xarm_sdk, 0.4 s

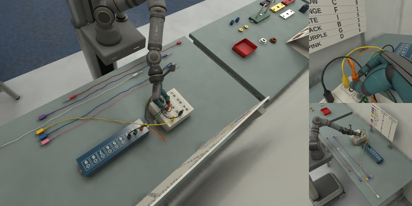R 620 -35 125, 75 23 -62, 32 -95 4, 3, tips 13 29 104, 13 50 105, 6 38 53. Base. Camera 804 -329 747, -33 36 -87, 62 78 10
arm.set_servo_cartesian([619.9, -35.3, 124.9, 176.7, -51.7, 21.3])
arm.set_gripper_position(27)
arm.move_thumb(13.3, 28.7, 104.1)
arm.move_index(13.3, 49.8, 105.0)
arm.move_middle(5.7, 37.8, 53.2)
base.move(0.0, 0.0, 0.0)

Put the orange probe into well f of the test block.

arm.set_servo_cartesian([619.0, -37.4, 110.4, 176.6, -51.7, 21.4])
arm.set_gripper_position(0)
arm.move_thumb(13.3, 37.7, 101.0)
arm.move_index(14.3, 40.8, 102.0)
arm.move_middle(5.7, 37.8, 52.2)
base.move(0.0, -0.2, 0.0)
